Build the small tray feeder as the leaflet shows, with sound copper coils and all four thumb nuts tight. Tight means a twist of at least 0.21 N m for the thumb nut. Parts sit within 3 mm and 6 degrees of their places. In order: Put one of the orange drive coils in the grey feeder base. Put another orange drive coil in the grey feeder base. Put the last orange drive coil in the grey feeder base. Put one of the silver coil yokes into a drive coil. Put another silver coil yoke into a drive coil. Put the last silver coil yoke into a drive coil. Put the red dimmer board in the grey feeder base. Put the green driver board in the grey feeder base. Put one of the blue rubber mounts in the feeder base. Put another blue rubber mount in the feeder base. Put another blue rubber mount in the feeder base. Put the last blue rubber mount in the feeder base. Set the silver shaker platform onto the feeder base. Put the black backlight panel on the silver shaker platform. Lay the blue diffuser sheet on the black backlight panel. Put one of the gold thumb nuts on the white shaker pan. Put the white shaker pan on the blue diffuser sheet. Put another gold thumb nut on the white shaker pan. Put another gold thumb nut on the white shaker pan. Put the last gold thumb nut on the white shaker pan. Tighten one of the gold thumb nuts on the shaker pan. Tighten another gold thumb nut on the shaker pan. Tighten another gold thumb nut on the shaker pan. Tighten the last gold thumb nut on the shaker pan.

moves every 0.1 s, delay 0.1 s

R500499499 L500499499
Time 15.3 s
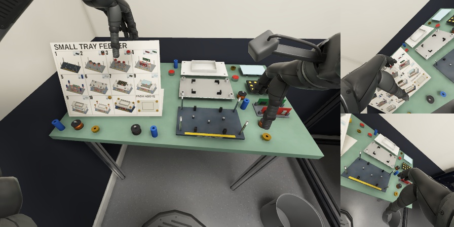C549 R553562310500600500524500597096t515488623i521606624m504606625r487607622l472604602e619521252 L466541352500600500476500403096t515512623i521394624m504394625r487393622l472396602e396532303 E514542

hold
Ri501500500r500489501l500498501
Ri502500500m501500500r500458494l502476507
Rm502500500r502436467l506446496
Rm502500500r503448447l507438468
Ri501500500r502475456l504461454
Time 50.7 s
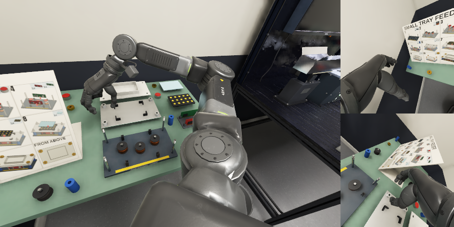C542 R446587348498600501413499451048t514516624i524578625m506578625r490540565l479539559e542556359 L383544243500600500592500461096t515512623i521394624m504394625r487393622l472396602e404527160 E433540

R463498541501514500500
R463498541500514500500
R464498541500514500500
R464498541501514500500e459498500
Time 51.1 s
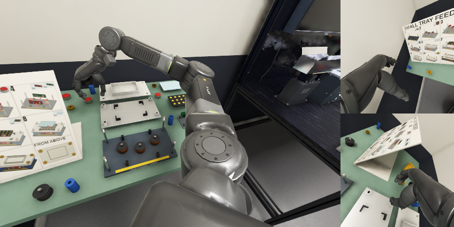C542 R429587368500600500404500472048t514516624i524578625m506578625r490540566l479539559e522559361 L383544243500600500592500461096t515512623i521394624m504394625r487393622l472396602e404527160 E433540

R464498541501513500500
R465501540501513501500
R468513537501514501500
R472526532501514500500
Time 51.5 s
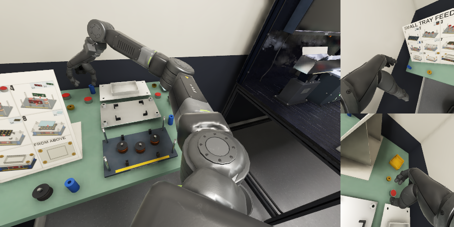C542 R416586383500600500401500488048t514516624i524578625m506578625r490540566l479539559e509557360 L384544243500600500592500461096t515512623i521394624m504394625r487393622l472396602e404527160 E433540

R482539521501513500500
R491546511502513500500
R498544504501511500500
R500535501501508501500e505511500
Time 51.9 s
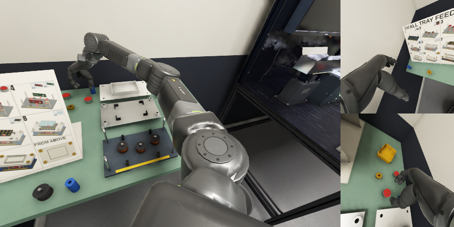C542 R408603393501600500401501510048t514516624i524578625m506578625r490540566l479539559e500564357 L384544243500600500592500461096t515512623i521394624m504394625r487393622l472396602e404527160 E433540

R501519499501504501500
hold
hold
hold
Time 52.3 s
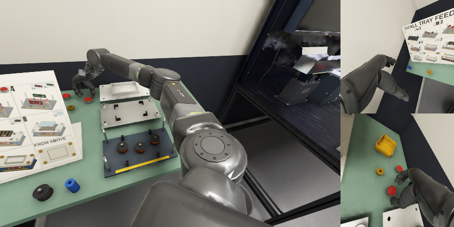C542 R407611393500600500401500515048t514516624i524578625m506578625r490540566l479539559e501565357 L384544243500600500592500461096t515512623i521394624m504394625r487393622l472396602e404527160 E433540

hold
hold
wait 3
R501509499t501505500i500495500m500495500
R502518499
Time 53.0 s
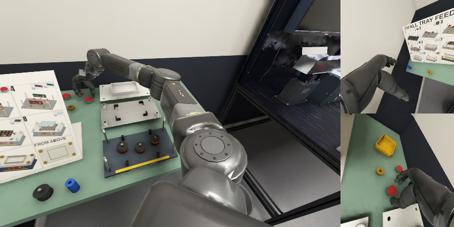C542 R407612393500600500401500515046t515516624i524577625m506577625r490540566l479539559e501566357 L384544243500600500592500461096t515512623i521394624m504394625r487393622l472396602e404527160 E433540

R501518498i500495500m500495500
R500509499t500504500i500495500m500495500
R500503499i500495500m500495500
Rt500503500i500495500m500495500
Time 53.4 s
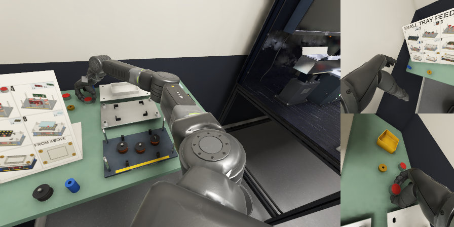C542 R407618393500600500401500515035t515521624i524571626m506571625r490540566l479539559e501568357 L384544243500600500592500461096t515512623i521394624m504394625r487393622l472396602e404527160 E433540

Rt500499500i500499500m500499500
Rt500506499i500497499m500498499r500500499
Rt501513498i499495499m500495498r500500497l501501498
Rt501517496i499492498m500493497
Rr500500497l501501497
R501493498500499500500t501517496i499490498m500491498r500500497
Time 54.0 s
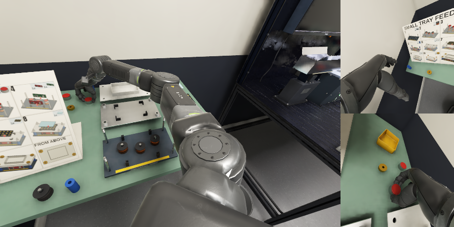C542 R407618393500600500401500515031t515523624i524569625m506569625r490540564l479539557e501568357 L384544243500600500592500461096t515512623i521394624m504394625r487393622l472396602e404527160 E433540

R501483498500497500500l500500498
R503470497500492500500r499500497l500500498
R507459495500487500500l500500498
R517460488500482500500r500500497l500501498
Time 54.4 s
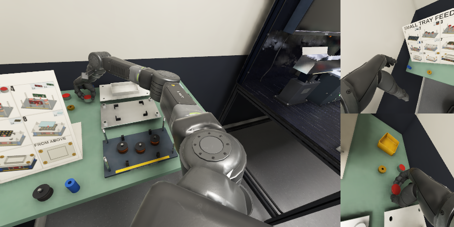C542 R408611392500600500400500507031t515523624i524569626m506569626r490540560l479540555e502565357 L384544243500600500592500461096t515512623i521394624m504394625r487393622l472396602e404527160 E433540

R531469479500480500500
R541481473500479500500t502517496r500501497l500501498
R546491470500479500500e545496506
R547497468499479500500
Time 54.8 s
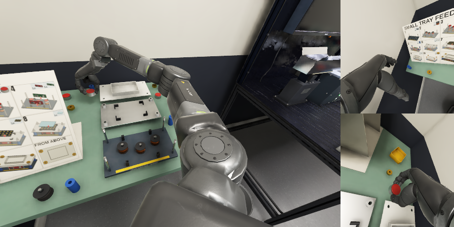C542 R421600384500600501402500479031t515523624i524569626m507569626r490541557l478541552e516562360 L384544243500600500592500461096t515512623i521394624m504394625r487393622l472396602e404527160 E433540

R547499468499479499500r500501499l500501499
R546498468499479499500
R546498469499479500500
R546498469499479500500r499501499
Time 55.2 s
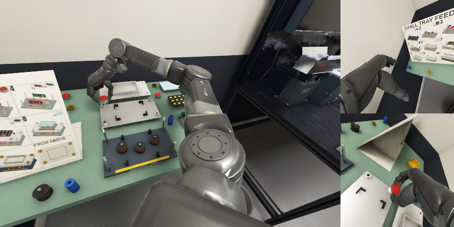C542 R438599373500600501411500454031t516523624i524569626m507569626r490542556l478542551e530561360 L384544243500600500592500461096t515512623i521394624m504394625r487393622l472396602e404527160 E433540

R547499469499479499500
R547499468499478499500
R547498468499478499500
R546498469499479500500
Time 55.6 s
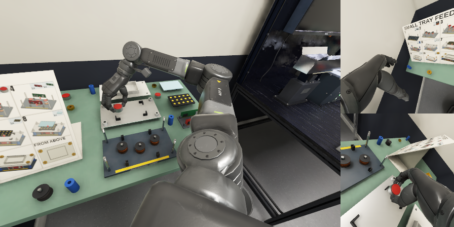C542 R459599359500600501432500427031t516523624i524569626m507569626r489542556l478542551e548555357 L383544243500600500592500461096t515512623i521394624m504394625r487393622l472396602e404527160 E433540

R547498469499479500500
R547499468499479499500e531486486
R547499468499479499500e529489485
R545500469500479499500
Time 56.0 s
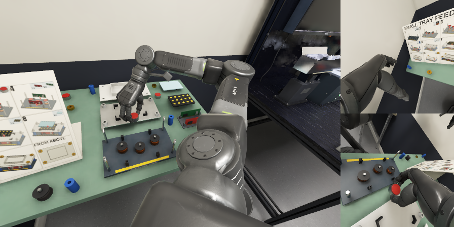C542 R478599347499600500456500410031t516523624i524569626m507569626r489543556l478542551e561549351 L383544243500600500592500461096t515512623i521394624m504394625r487393622l472396602e403527160 E433540

R543502471500480499500
R536507476499484499500
R524511483499488499500
R512511491499493499500
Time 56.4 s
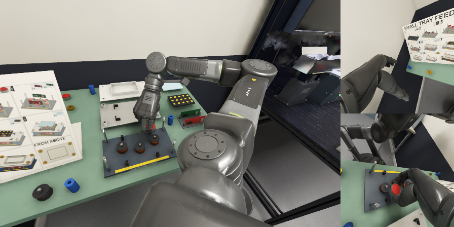C542 R493601338499600500478500402031t516523624i524569626m507569626r489542556l478542551e568546346 L383544243500600500592500461096t515512623i521394624m504394625r487393622l472396602e403527160 E433540

R505506496
hold
hold
hold
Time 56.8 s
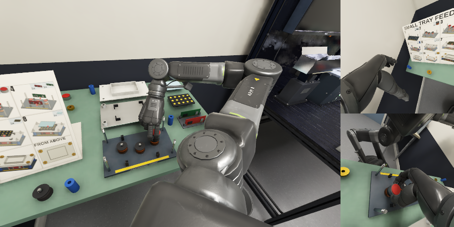C542 R496604336500600500484500401031t516523624i524569626m507569626r489542556l478542551e569545345 L383544243500600500592500461096t515512623i521394624m504394625r487393622l472396602e403527160 E433540

hold
hold
R499499500
hold
R499499499
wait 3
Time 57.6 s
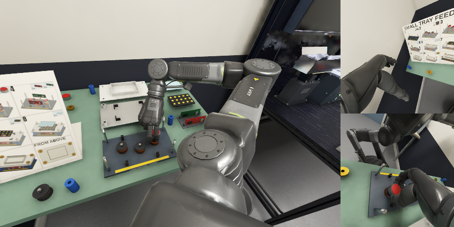C542 R496604336500600499484500401031t516523624i524569626m507569626r489542556l478542551e569545346 L383544243500600500592500461096t515512623i521394624m504394625r487393622l472396602e403527160 E433540

R499500498501499500500
R498501498501499499500
R499503498
R500506499
R500507499501500500500
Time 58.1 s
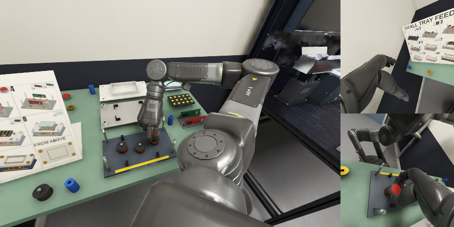C542 R495606335501600500485500401031t516523624i524569626m507569626r489543556l478542551e568545346 L383544243500600500592500461096t515512623i521394624m504394625r487393622l472396602e403527160 E433540

R500507499
hold
hold
hold
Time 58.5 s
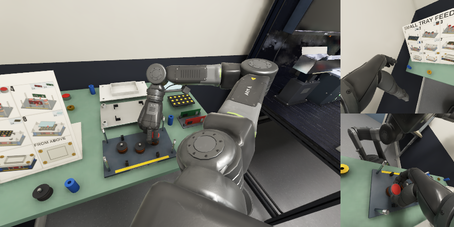C542 R495608336501600501485501401031t516523624i524569626m507569625r489542556l478542551e568545346 L383544243500600500592500461096t515512623i521394624m504394625r487393622l472396602e403527160 E433540

Rt501509498i499496499m500496498
R500498499t500501500i500499500m500499500
Rt500499500i500501500m500501500
R500496499500501500500t500499500i500502500m500502500
R500484499500504500500t500498500i500502500m500502500
R500471501500508500500t500501500i500500499m500500499
R500463510500518500500t500495500i500506500m500506500r500499501l500499501
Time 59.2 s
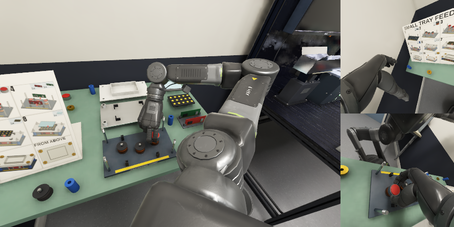C542 R495604335501600501482501402036t515520624i524571626m507571626r489543556l478542551e570544345 L383544243500600500592500461096t515512623i521394624m504394625r487393622l472396602e403527160 E433540

R499464522500528500500t500495500i500508500m500508500r501497503l500500503
R499474535500533500500i500507500r500498506l500499504
R499486544500533500500l501497504
R499494549500533500500r500500503l501498505
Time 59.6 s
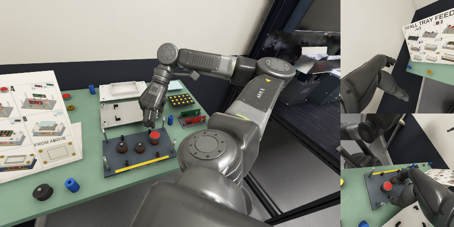C542 R495592347501600500446501416048t515516624i524578625m507578625r490540560l478541554e575541340 L383544243500600500592500461096t515512623i521394624m504394625r487393622l472396602e403527161 E433540

R498498550500533501500r500500502l500500503
R498499551501534501500r500500502l500500503
R499498550501533500500r500500502
R499498550501533500500r500500502
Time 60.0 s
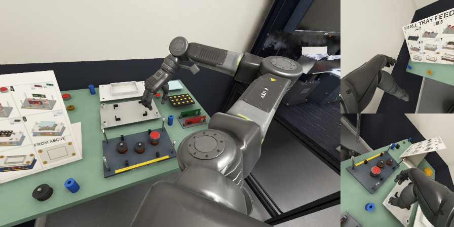C542 R494591368501600499413500451049t515515624i524579625m507579625r490540563l478539558e576540339 L383544243500600500592500461096t515512623i521394624m504394625r487393622l472396602e403527160 E433540

R499498550501533500500r500500502l501500501
R498499550501533500500r500500502
R498499550501534500500
R498499550501534500500
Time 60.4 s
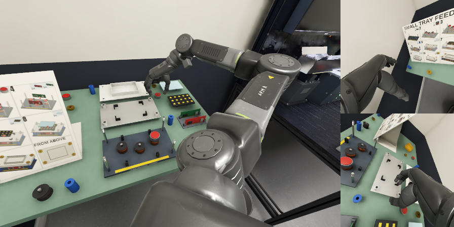C542 R494591389500600499400500496049t515515624i524579625m507579625r490540566l479539560e573539341 L383544243500600500592500461096t515512623i521394624m504394625r487393622l472396602e403527160 E433540

R498500549502533500500
R498507547502533500500
R498516543501533500500
R498529531501533500500
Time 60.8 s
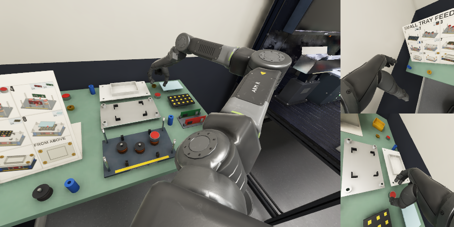C542 R493592409500600499410500544049t515515624i524579625m507579625r490540566l479539560e568538345 L383544243500600500592500461096t515512623i521394624m504394625r487393622l472396602e403527160 E433540

R499540518501532499500
R499541507502527499500
R499534501502520500500
R499520498501511500500
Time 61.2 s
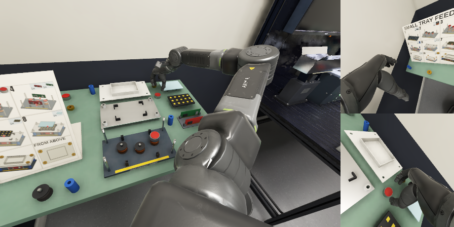C542 R493608417500600500436500576049t515515624i524579625m507579625r490540566l479539560e563536347 L383544243500600500592500461096t515512623i521394624m504394625r487393622l472396602e403527160 E433540

hold
hold
hold
R500510499500500500500t500505500i499495500m500495500
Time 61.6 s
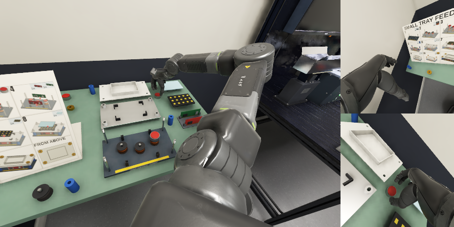C542 R493611417500600500441500580049t515515624i524579625m507579625r490540566l479539560e563536348 L383544243500600500592500461096t515512623i521394624m504394625r487393622l472396602e403527160 E433540

R501519499
R500519499m500495500
R500510500t499504500i500495500m500495500
Rt499504500m500495500
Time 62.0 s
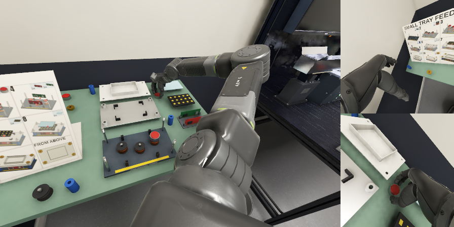C542 R493618417500600500441500580039t516520624i523574625m507574625r490540566l479539560e561538349 L383544243500600500592500461096t515512623i521394624m504394625r487393622l472396602e403527160 E433540

Ri500496500m500495500
Rt500499500i500496500m500495500
Rt500502500i500499500m500498500
Rt501510498i500497499m500496498r500501498l500500498
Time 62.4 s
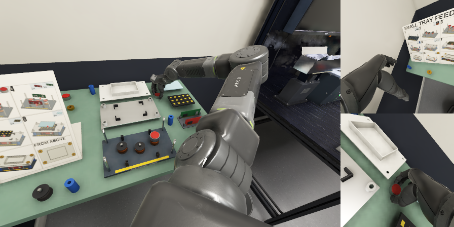C542 R493618417500600500441500580034t515520625i524570625m507569626r490540566l479539560e561538349 L383544243500600500592500461096t515512623i521394624m504394625r487393622l472396602e403527160 E433540

Rt502518496i499495498m499495497r500500497
Rt502519495i499493498m499493497l501500497
R500493499500499500500t501517496i499492498m500492497r500500497
R500483498500496500500r500500497l501501497
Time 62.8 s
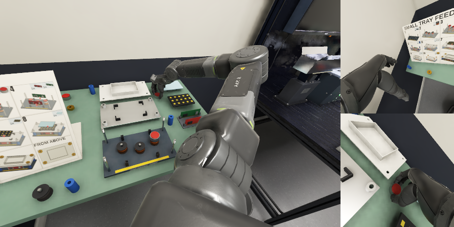C542 R493618417500600500441500580031t515524624i523570625m506569625r490540563l479539558e561538349 L383544243500600500592500461096t515512623i521394624m504394625r487393622l472396602e403527160 E433540

R499472493500490500500
R496465484500483500500r500500497l500500498
R492468472500477500500l500500498
R488478459500474500500
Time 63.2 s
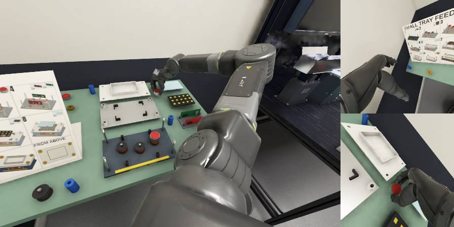C542 R492608413500600500427500569030t515524624i524569625m507569625r490540560l479540555e566535345 L383544243500600500592500461096t515512623i521394624m504394625r487393622l472396602e403527160 E433540

R486488450500473500500r500501498l500501498
R485493447500473500500
R485495446499473500500
R485496446499473500500r500501498l500501498
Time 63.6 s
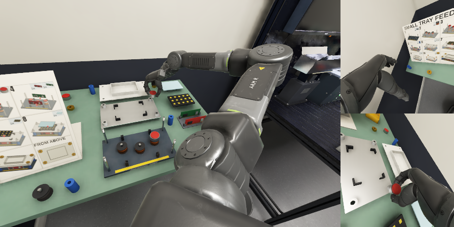C542 R487603393500600501407500536030t515524624i524569625m507569625r490541558l478541552e571535342 L383544243500600500592500461096t515512623i521394624m504394625r487393622l472396602e403527160 E433540

R485497447499473500500
R484497447499473500500
R484496447499472500500r499502499
R484496446500472500500
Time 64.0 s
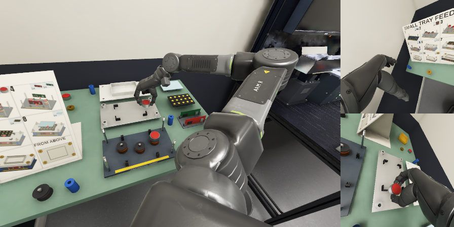C542 R480602372500600500400500499030t515524624i524569625m507569625r490542556l478542551e572537342 L383544243500600500592500461096t515512623i521394624m504394625r487393622l472396602e403527160 E433540

R484496446500473500500
R484496447499473500500
R485496448499473500500
R485497447499473500500
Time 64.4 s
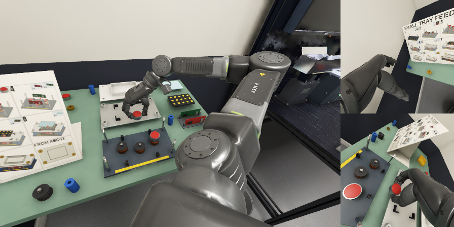C542 R474601350500600501408500460030t515524624i524569625m507569625r490543555l478542551e568541345 L383544243500600500592500461096t515512623i521394624m504394625r487393622l472396602e403527160 E433540

R485498448500474500500
R486500451500475500500
R488504460499479500500
R492509473499485500500
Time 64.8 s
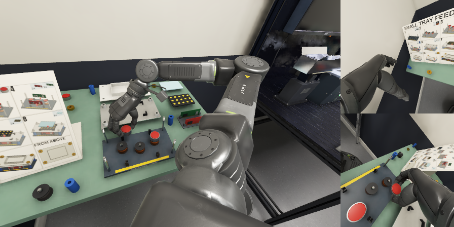C542 R468601330500600501429500430030t515524624i524569625m507569625r490543555l478542551e559548352 L383544243500600500592500461096t515512623i521394624m504394625r487393622l472396602e403527160 E433540

R496510486500491500500
R499505494
hold
hold
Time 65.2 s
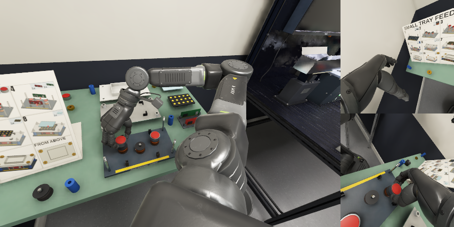C542 R467604324500600500437500422030t515524624i524569625m507569625r490543555l478542551e555551354 L383544243500600500592500461096t515512623i521394624m504394625r487393622l472396602e403527160 E433540

R501500499499500499500
R500502499499500498500
R500505499500500498500
R500506498
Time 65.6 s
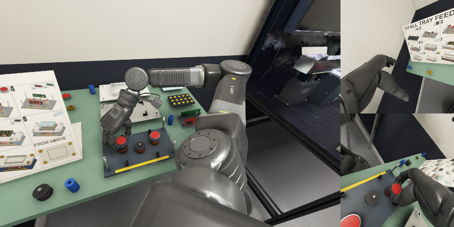C542 R467605324502600499437501422030t515524624i524569625m507569625r490543555l478542551e555551354 L383544243500600500592500461096t515512623i521394624m504394625r487393622l472396602e403527160 E433540

R501507499
R501506499
R500503499
hold
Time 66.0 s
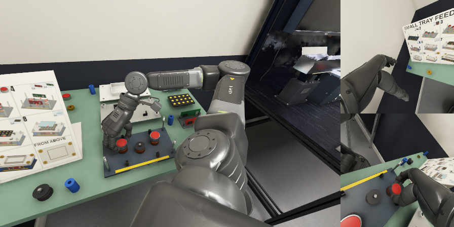C542 R467609324502600500437501422030t515524624i524569625m507569625r490543555l478542551e554551354 L383544243500600500592500461096t515512623i521394624m504394625r487393622l472396602e403527160 E433540

hold
Rt500512497i499494499m500494498
Rt500504500i500498500m500498500
R500498499t500499500i500501500m500501500
R500496499t500499500i500501500m500501500
R500484499500502499500t500498500i500502500m500502500
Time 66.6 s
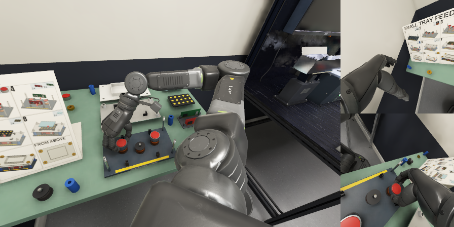C542 R467609324502600500437501422032t515522624i524570625m507569625r490543555l478542551e554552355 L383544243500600500592500461096t515512623i521394624m504394625r487393622l472396602e403527160 E433540

R500469499499505499500t500501500i500499500m500499500
R500455499499512499500t500498500i500502500m500503500
R499448500498519498500t500494500i500506500m500507500r500499502l500499501
R493446505497523498500m500508500r500498506l501498506
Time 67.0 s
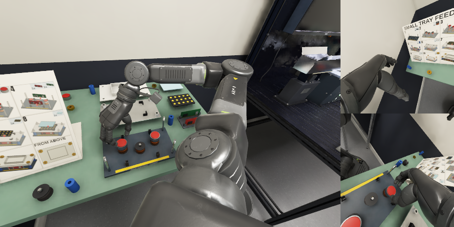C542 R467595324504600498429501430036t515521624i524572625m507571625r490543556l478542551e557549353 L383544243500600500592500461096t515512623i521394624m504394625r487393622l472396602e403527160 E433540

R485449512497524498500r500498505l500499504
R473462521497524498500i500502500r500500505l501498504
R464477529496524498500r500499505l501498503
R458490534496524499500r500499505l501499503
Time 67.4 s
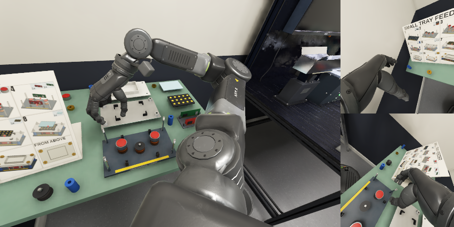C542 R459577331505600492409501458048t515515624i524578625m507578625r490541562l478539556e548554357 L383544243500600500592500461096t515512623i521394624m504394625r487393622l472396602e403527161 E433540

R456497536497524499500
R456500535497524499500l500500501e463512508
R456501535497524500500l500500501
R457501535498524501500
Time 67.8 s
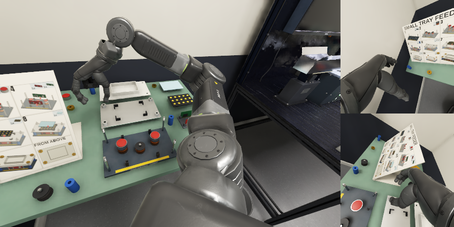C542 R441575346503599485400501492048t515515624i524578625m507578625r490540566l479538558e532559360 L384544243500600500592500461096t515512623i521394624m504394625r487393622l472396602e404527160 E433540

R457501535498524501500
R457501536497524501500
R457502535497524501500
R457502535498524501500
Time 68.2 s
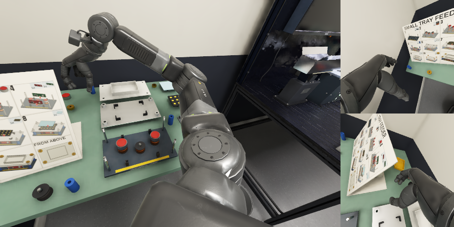C542 R423576361496598479403501526048t515515624i524578625m507578625r490540566l478539559e517562360 L384544243500600500592500461096t515512623i521394624m504394625r487393622l472396602e404527160 E433540

R457501535499524502500
R458501535499524502500
R457501536499524503500e459494490
R457501535499524503500e456490487
